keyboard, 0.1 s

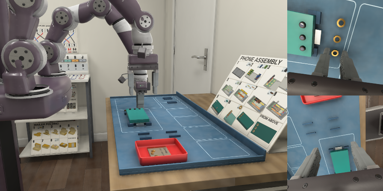R -2 162 779, 1 100 0, -99 1 -17, 70. L -18 297 1060, -1 100 0, -17 0 99, 26. Base. Camera 324, 0 22 97, 100 1 0

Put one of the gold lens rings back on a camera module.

L> f1 s1 x3
